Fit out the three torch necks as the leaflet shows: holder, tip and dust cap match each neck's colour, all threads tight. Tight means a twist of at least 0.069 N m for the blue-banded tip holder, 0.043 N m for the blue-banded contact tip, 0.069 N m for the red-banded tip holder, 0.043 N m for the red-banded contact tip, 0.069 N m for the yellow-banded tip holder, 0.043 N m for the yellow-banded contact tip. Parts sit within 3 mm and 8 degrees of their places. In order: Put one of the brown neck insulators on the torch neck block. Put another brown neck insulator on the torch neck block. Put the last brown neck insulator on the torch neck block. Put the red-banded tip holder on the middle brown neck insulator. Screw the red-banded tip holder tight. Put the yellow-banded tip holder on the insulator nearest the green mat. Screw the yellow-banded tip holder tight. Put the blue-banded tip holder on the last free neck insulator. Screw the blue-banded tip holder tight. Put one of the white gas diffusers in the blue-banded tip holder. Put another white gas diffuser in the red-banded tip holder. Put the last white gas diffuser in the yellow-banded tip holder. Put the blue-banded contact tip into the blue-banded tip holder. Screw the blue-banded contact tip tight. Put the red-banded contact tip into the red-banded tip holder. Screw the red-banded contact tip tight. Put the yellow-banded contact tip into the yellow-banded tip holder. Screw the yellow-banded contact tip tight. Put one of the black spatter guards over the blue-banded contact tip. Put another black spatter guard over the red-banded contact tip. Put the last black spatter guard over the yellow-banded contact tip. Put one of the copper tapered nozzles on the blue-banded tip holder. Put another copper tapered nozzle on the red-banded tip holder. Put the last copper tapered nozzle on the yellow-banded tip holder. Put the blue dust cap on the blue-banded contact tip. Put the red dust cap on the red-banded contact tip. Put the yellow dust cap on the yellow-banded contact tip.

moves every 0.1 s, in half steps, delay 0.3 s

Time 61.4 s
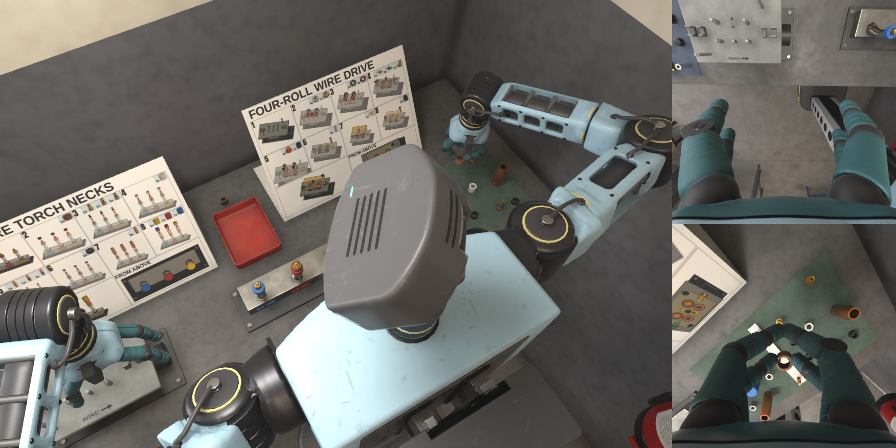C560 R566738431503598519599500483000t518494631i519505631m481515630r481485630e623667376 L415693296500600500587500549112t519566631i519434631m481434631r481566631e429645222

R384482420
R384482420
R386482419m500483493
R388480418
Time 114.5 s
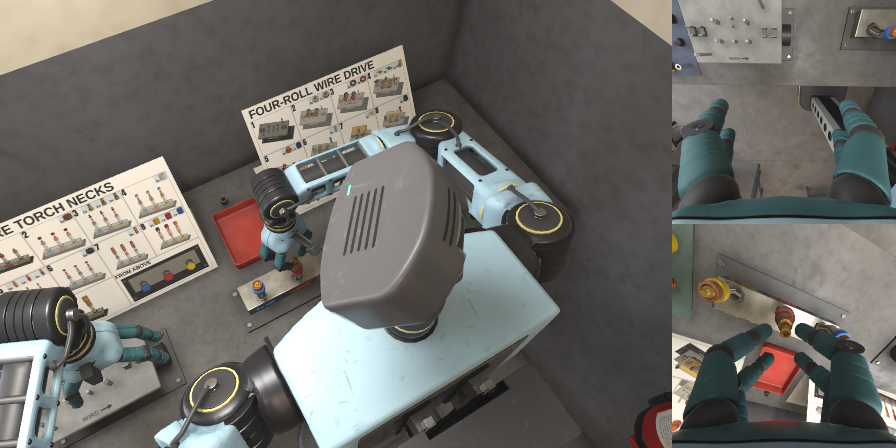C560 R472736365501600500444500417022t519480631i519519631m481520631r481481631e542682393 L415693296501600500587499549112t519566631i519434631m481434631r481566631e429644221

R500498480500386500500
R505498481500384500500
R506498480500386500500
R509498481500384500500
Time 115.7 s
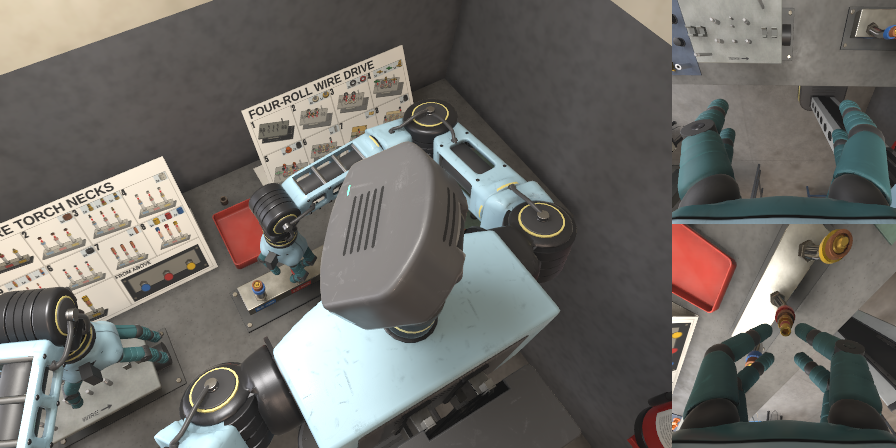C560 R473735357500600501595500470022t519480631i519519631m481520631r481481631e541676394 L415693296501600500587499549112t519566631i519434631m481434631r481566631e429644221

R522500506500384500500
R521500508500384500500
R520500511500386500500
R518498512500386500500
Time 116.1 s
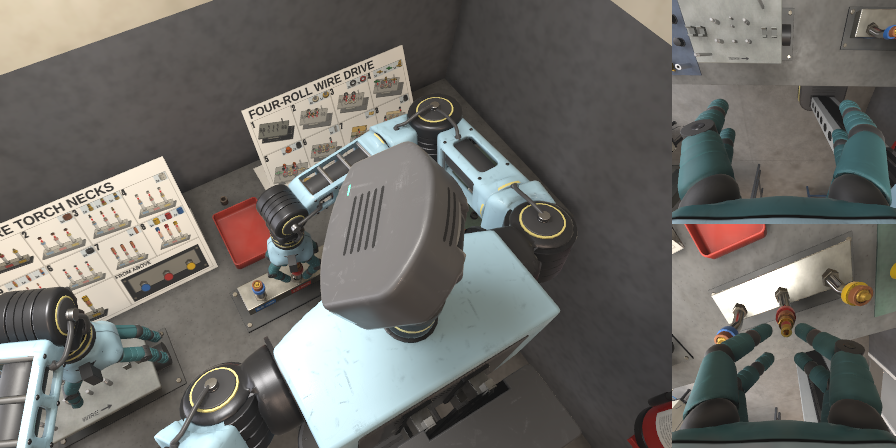C560 R477735357500600500591500541022t519480631i519519631m481520631r481481631e543674395 L415693296501600500587499549112t519566631i519434631m481434631r481566631e429644221

R515498513500386500500
R513498514500384500500
R509500516500384500500
R508500518500384500500
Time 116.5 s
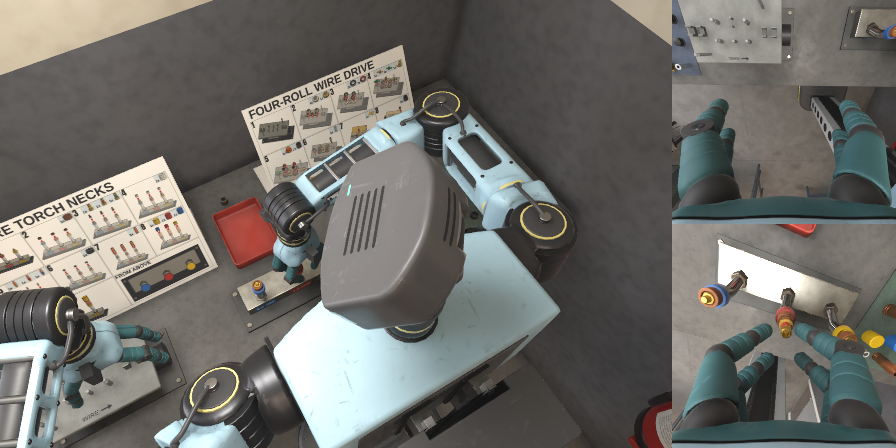C560 R479735359499600500556500583022t519480631i519519631m481520631r481481631e546672397 L415693296501600500587499549112t519566631i519434631m481434631r481566631e429644221

R504500518500386500500
R500498520500386500500
R496498517500386500500
R495498518500384500500
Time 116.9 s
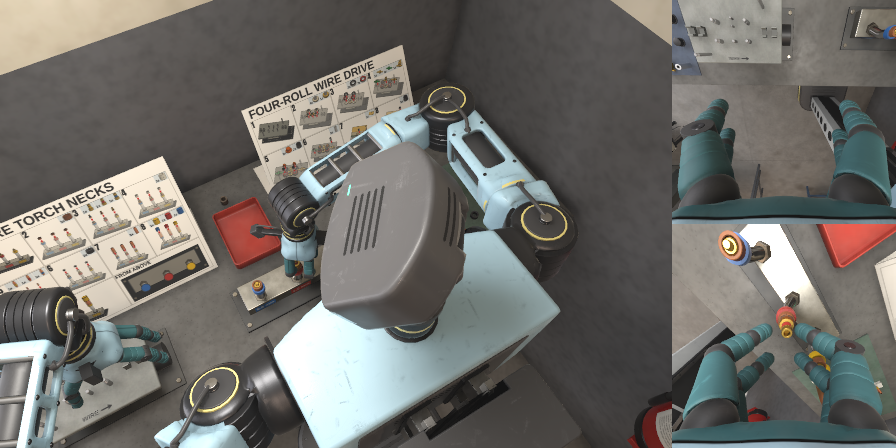C560 R480735361500600500494500600022t519480631i519519631m481520631r481481631e547670398 L415693296501600500587499549112t519566631i519434631m481434631r481566631e429644221

R493500514500384500500
R490498513500384500500
R487498510500384500500
R484498509500388500500
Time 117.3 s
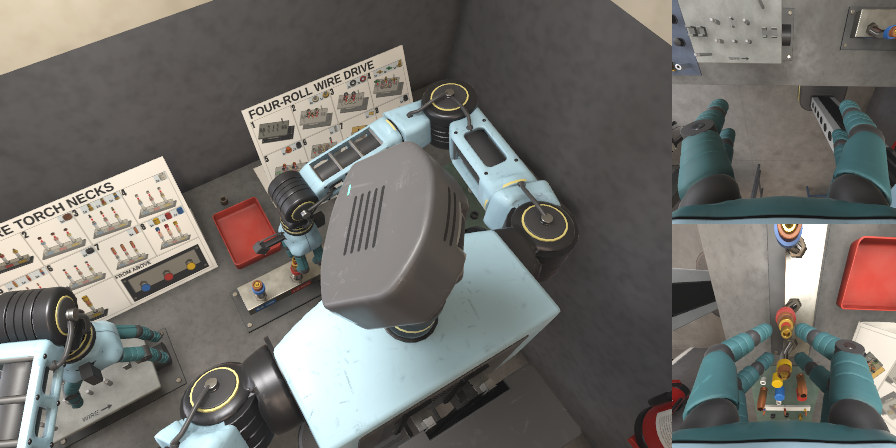C560 R479735364500600499436500577022t519480631i519519631m481520631r481481631e548669398 L415693296501600500587499549112t519566631i519434631m481434631r481566631e429644221

R487498506500402500500
R491498504500424500500
R496498502500452500500
hold
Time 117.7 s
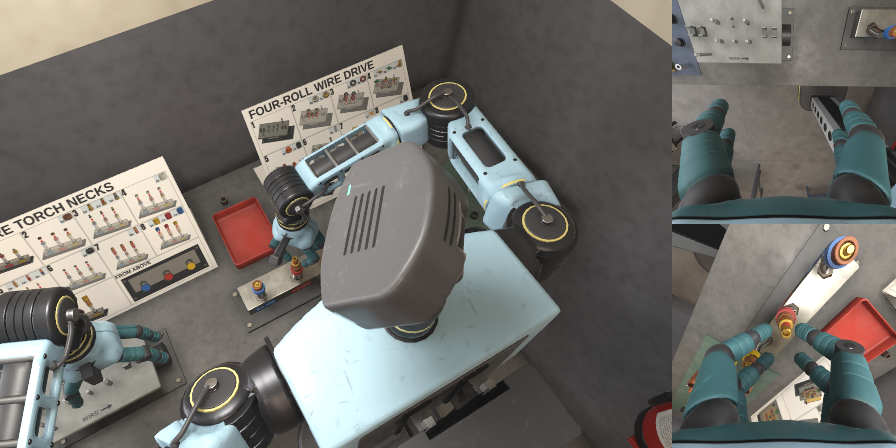C560 R477735366501600499403501524022t519480631i519519631m481520631r481481631e546668397 L415693296501600500587499549112t519566631i519434631m481434631r481566631e429644221

R502500499501490502500
hold
hold
hold
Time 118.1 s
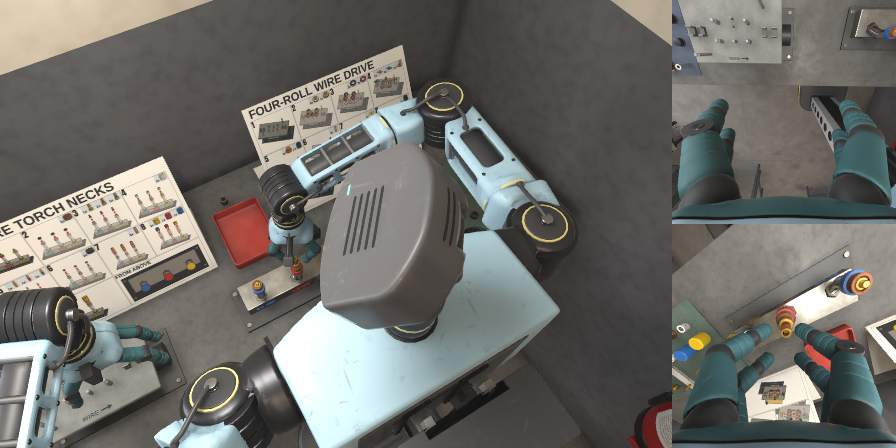C560 R476735367501600499400501496022t519480631i519519631m481520631r481481631e545668397 L415693296501600500587499549112t519566631i519434631m481434631r481566631e429644221

Rt500505500i500494500m500496500r500505500
hold
Rt500505500i500494500m500496500r500505500
Rt500505500i500494500m500496500r500505500
Rt500505500i500499499m500496500r500505500
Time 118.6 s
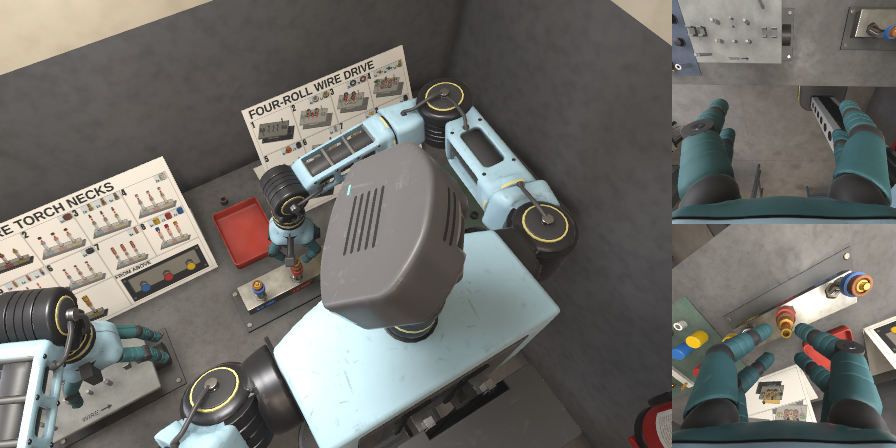C560 R476735367500600500400500495018t519483631i519517631m481518631r481482631e545668397 L415693296501600500587499549112t519566631i519434631m481434631r481566631e429644221

Rt500505500m500496500r500505500
Rt500506500i500500499m500496500r500505500
Rt500501500m500496501r500505500
R502498499m500496501r500505500
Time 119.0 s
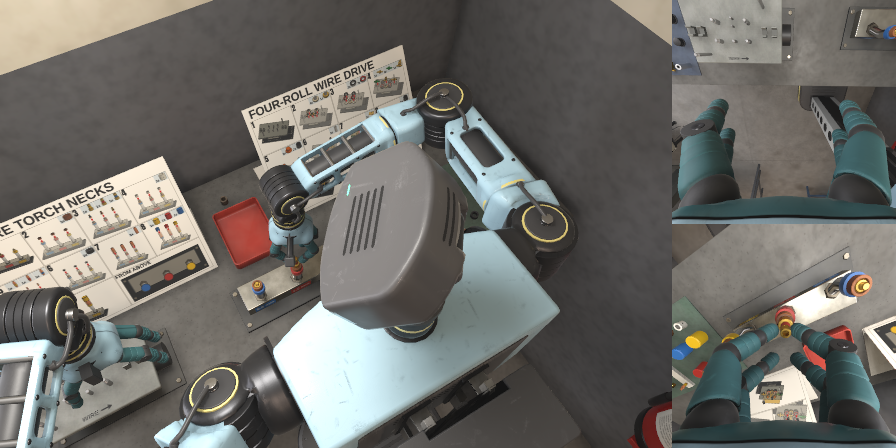C560 R476735367500600500400500496009t519489631i519514632m481513631r481489631e545668397 L415693296501600500587499549112t519566631i519434631m481434631r481566631e429644221

Rm500495500r500504500
Rm500494500r500503500
Rt500507498i500492497m500493497r500506497
Rt500511495i500485494m500487493r500513493
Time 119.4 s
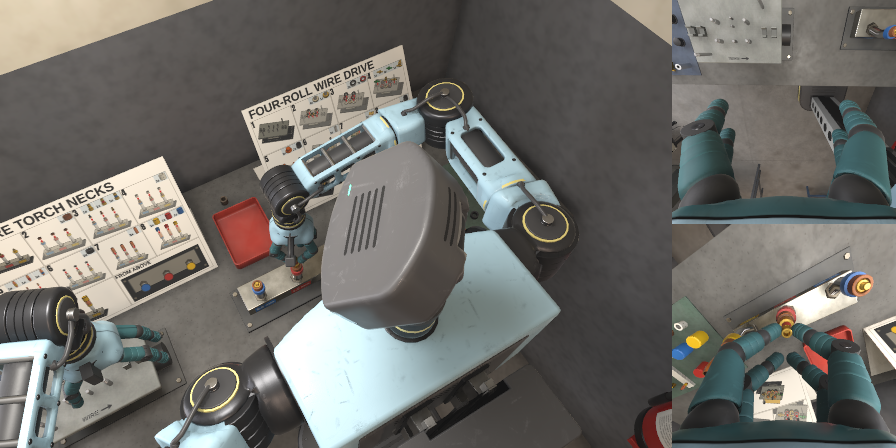C560 R476735367500600500400500495009t519490632i519515631m481509632r481494631e545668397 L415693296501600500587499549112t519566631i519434631m481434631r481566631e429644221

Rt500515493i500480491m500482489r500519489
Rt500513493
Rt500513494i500480491
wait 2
R505498498500526500500
R510498498500552500500
R514500496500572500500
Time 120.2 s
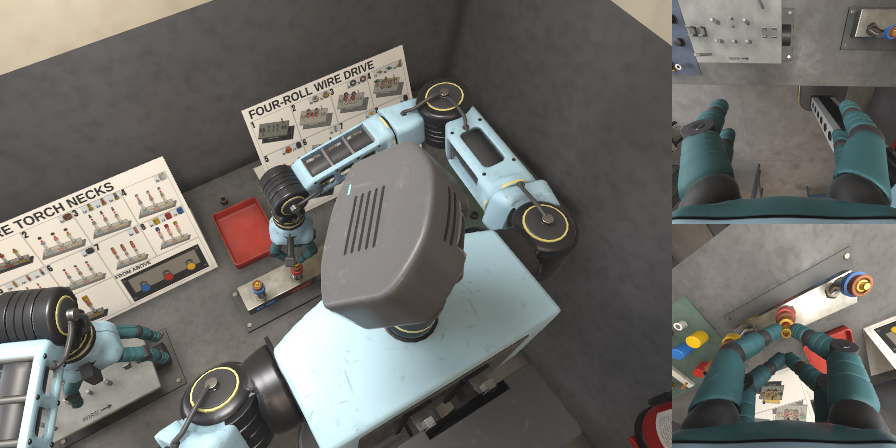C560 R476735367500600500400500496005t519492631i519513631m481506630r481496630e545668397 L415693296501600500587499549112t519566631i519434631m481434631r481566631e429644221

R515500494500580500500
R514500492500582500500
R512500493500582500500
R511500491500582500500
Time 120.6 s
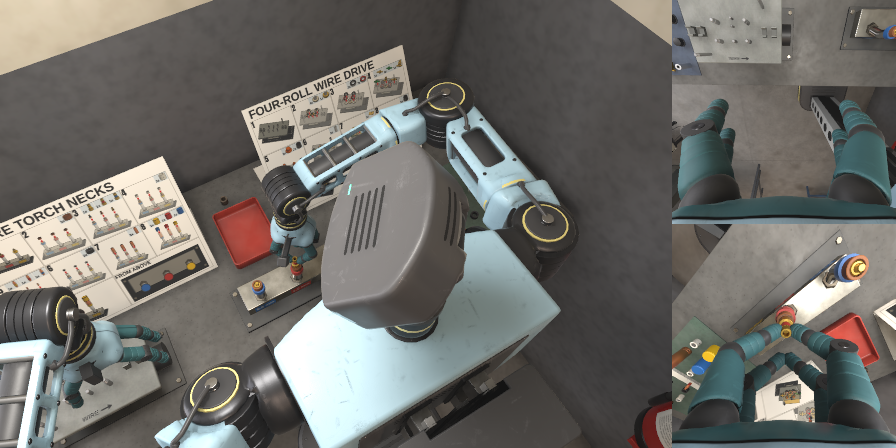C560 R477735366500600500404500527005t519492631i519513631m481506630r481496630e546668397 L415693296501600500587499549112t519566631i519434631m481434631r481566631e429644221

R510500489500582500500
R510500489500582500500
R510500487500580500500
R508500488500580500500
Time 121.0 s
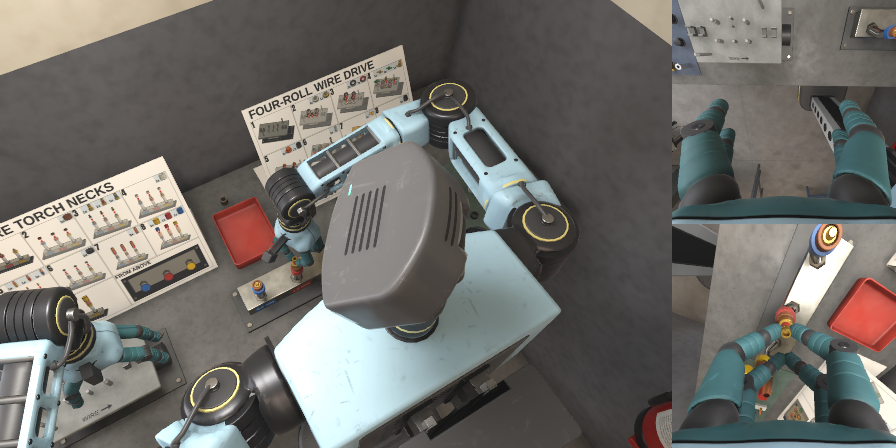C560 R479735365500600500430500571005t518492631i519513631m481506630r481496630e547669398 L415693296501600500587499549112t519566631i519434631m481434631r481566631e429644221

R507500486500582500500e497498499
R507500486500582500500e497500499
R504500485500582500500
R502500484500582500500
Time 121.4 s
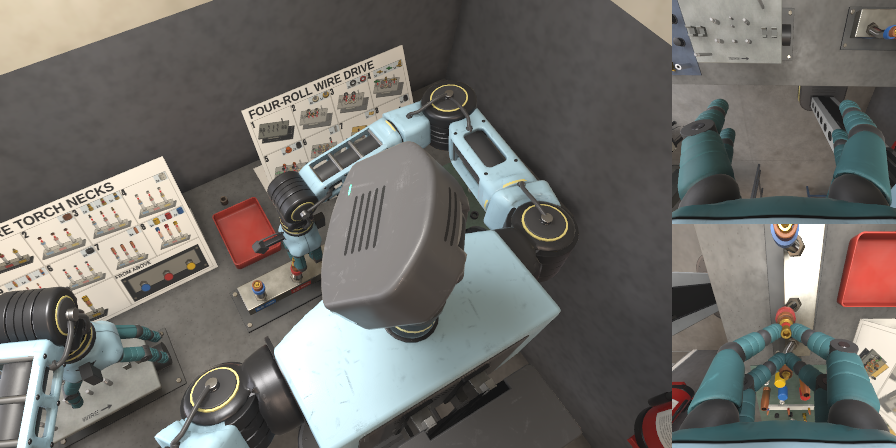C560 R480735363500600500468500595005t518492631i519513631m481506630r481496630e547670398 L415693296501600500587499549112t519566631i519434631m481434631r481566631e429644221

R500500485500582500500
R499500483501582502500
R498500486501580502500
R496500486500580500500
